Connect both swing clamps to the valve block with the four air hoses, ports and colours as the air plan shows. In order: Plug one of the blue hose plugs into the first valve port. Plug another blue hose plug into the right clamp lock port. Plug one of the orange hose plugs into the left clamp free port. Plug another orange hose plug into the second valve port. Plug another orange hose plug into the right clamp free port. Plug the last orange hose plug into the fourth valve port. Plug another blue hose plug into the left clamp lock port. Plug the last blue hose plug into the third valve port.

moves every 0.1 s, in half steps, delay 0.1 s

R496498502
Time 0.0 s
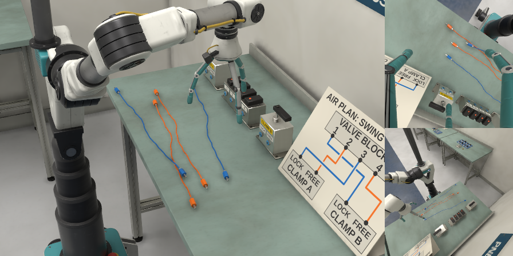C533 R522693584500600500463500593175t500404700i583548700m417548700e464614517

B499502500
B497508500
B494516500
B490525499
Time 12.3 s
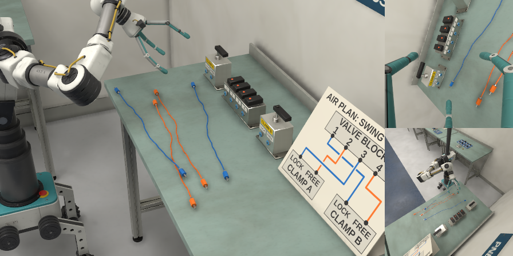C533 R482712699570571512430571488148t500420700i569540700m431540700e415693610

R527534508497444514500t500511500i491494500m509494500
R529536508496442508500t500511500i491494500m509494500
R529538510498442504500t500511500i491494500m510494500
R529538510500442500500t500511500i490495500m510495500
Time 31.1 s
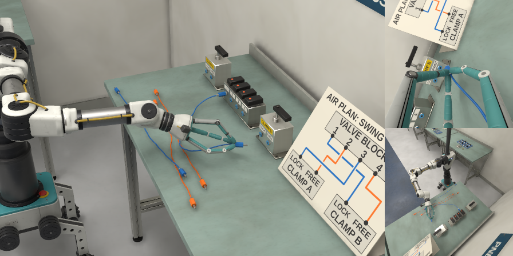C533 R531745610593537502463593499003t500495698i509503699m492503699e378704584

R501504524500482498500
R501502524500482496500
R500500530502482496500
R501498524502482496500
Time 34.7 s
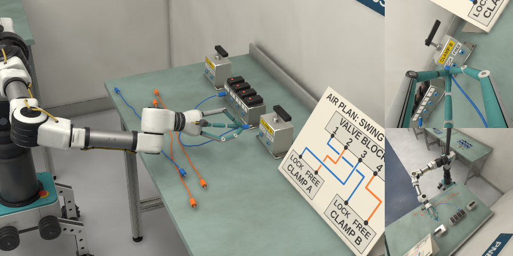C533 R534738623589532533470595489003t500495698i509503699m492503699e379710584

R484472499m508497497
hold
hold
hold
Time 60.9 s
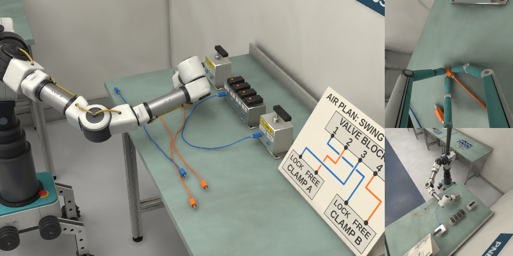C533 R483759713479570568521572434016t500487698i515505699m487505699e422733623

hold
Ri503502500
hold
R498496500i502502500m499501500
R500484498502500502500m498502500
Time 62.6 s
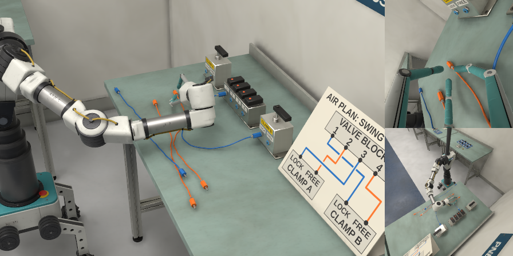C533 R488752699473546585514589456028t500480699i518510700m483509699e420736621

hold
R495500512
R490506529
R485518545500498500500
R483532555
R485540553502498500500
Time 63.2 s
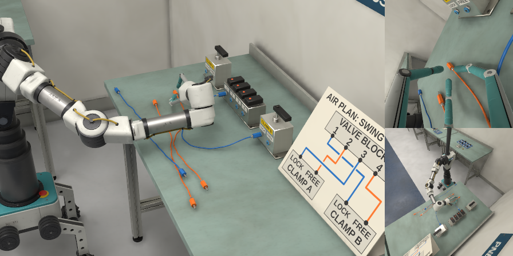C533 R486754704473546585514589456028t500480699i518510700m483509699e420738622

R486540541
R490530527
hold
Rm499504501
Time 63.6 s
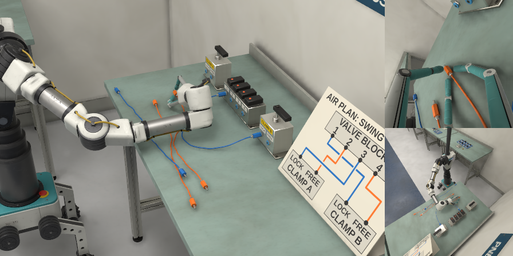C533 R485759710472545585514589458025t500480699i517506699m483506698e419742623

Ri501506501m499506502
Rt500505500i496502501m503503502
hold
Rt500505500i496502501m504502501
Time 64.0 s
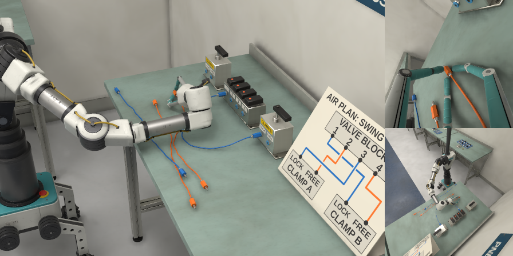C533 R485760710472545585514589458018t500484699i515504699m485504699e419742623

Rt500505500i495502501m505502501
Rt500505500i495502501m505502501
Rt500505500i495502501m505502501
Rt500505500i495501500m506501500
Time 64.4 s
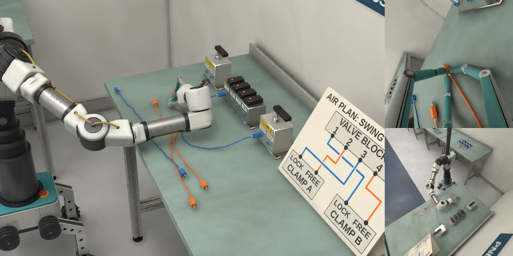C533 R485760710472545585514589458009t500489700i510502699m489502700e419742623

Rt500501500i497502500m503502500
Rt500505498i492499497m508499497
Rt500507497i491498497m510498496
R498498502t500508497i490497497m511497496
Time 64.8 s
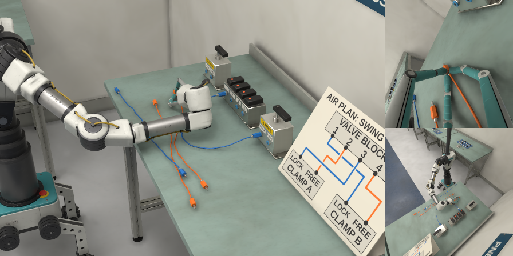C533 R485760710472545585514589458006t500490699i508502699m491501699e419742623

R498492500i491497497
R498482500m509497497
R496468500
R496454500
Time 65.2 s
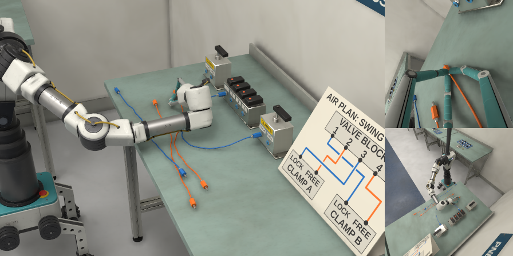C533 R485758710472545585514589457003t500494698i508502699m491502699e420741623

R496444502i491497497m510497497
R496450502
R496466502
hold
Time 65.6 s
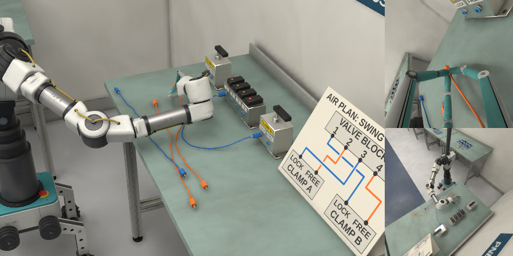C533 R485751711472545585514589457002t500495698i508502699m491502699e421738623

hold
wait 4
R498500500
hold
hold
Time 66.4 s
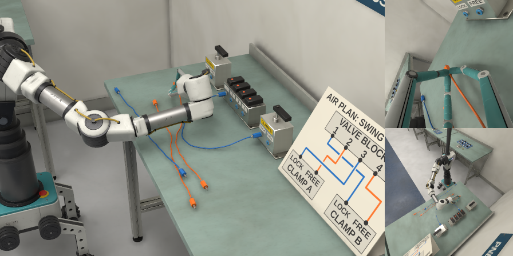C533 R485750710472545585514589457002t500495698i508502699m491502699e421738623

hold
hold
R496488504488504497500
R496482508476510493500
R495474512465528492500
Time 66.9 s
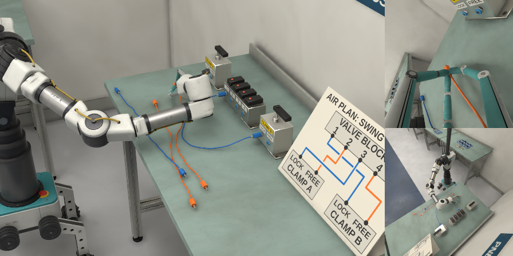C533 R485750711474550583515587452002t500495698i508502699m491502699e421737622

R495476516463548492500
R495482518470566496500
R497488522480576497500
R499494524490580501500
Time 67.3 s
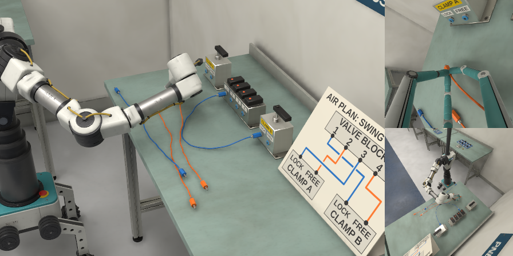C533 R487748713502565576498576435002t500495698i508502699m491502699e415730611

R502496526500580500500e448462439
R500498526508580498500e453462447
R500500528514580493500
R500502530515580489500
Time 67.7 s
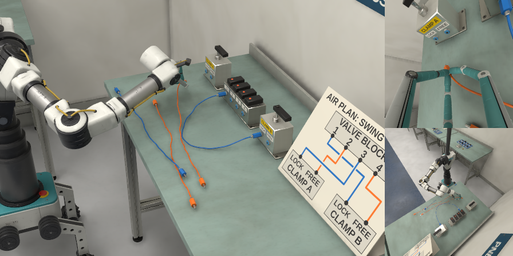C533 R490749716537564567470577443002t500495698i508502699m491502699e407724602

R504504532519578485500
R508506536519576481500
R516508535521572477500
R526508536520566473500
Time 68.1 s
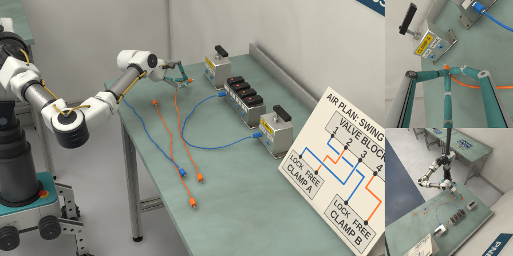C533 R493750721568553550458585467002t500495698i508502699m491502699e408725604

R536508534518558471500
R540510530514540473500
R542512524509524479500
R531512514
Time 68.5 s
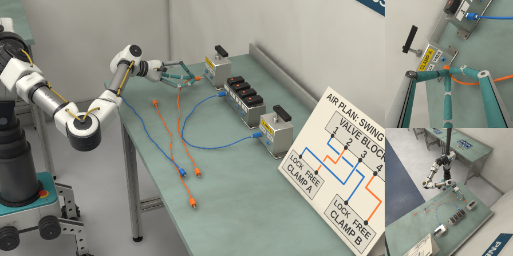C533 R500751725586537535466593486002t500495698i508502699m491502699e415736614

hold
R504500502500502498500
hold
hold
hold
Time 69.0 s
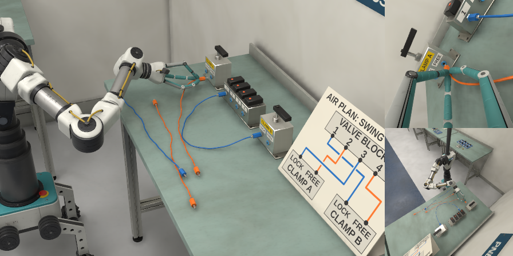C533 R503751726588535533468594487002t500495698i508502699m491502699e415738616

R502496504498496502500
R508494506498494506500
R514494505
R514494505
R512494507500498500500
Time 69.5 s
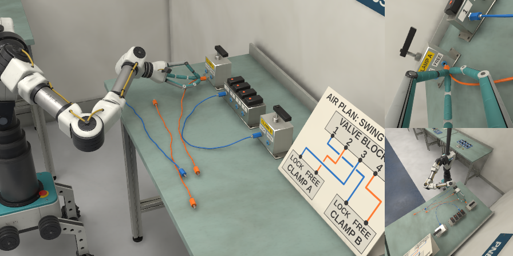C533 R505751726586537535465593486002t500495698i508502699m491502699e416737616

R514494507
R514494507
R516494507
R521494509
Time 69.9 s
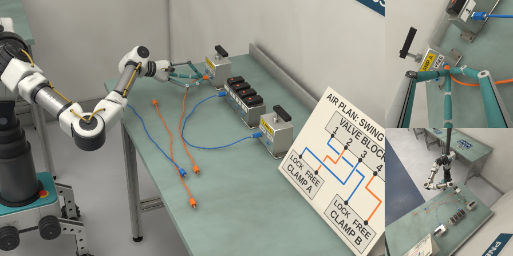C533 R507751727585538536465593486002t500495697i508502699m491502699e417737618

R525494511
R525492511
R527494510
R527496510
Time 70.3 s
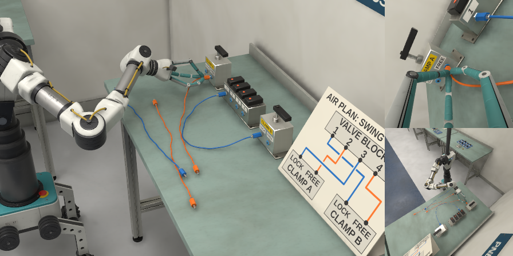C533 R508750728585538536465592485002t500497697i508505698m491505699e418737619

R529496510500500498500m510494497
hold
R525496509
R508496504
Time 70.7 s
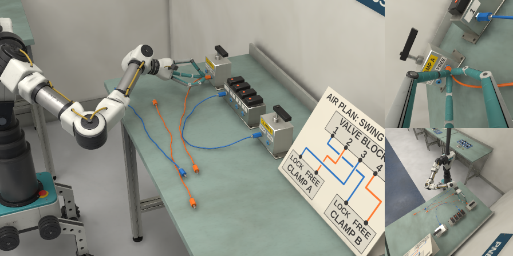C533 R509750728585539536464592485003t500498697i509507698m491506699e419738620

R500500500
R494502498
R492502496
R492500498t500497501i495497498m506497498
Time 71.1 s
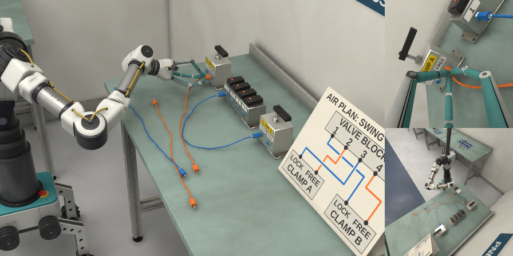C533 R509751728585538536465592485002t500496697i508504699m491504699e418738619

Rt500491502i502502500m498503499
Rt500487502i507505500m493506500
Rt500488501i508506500m493507500
Ri506505501m494505501
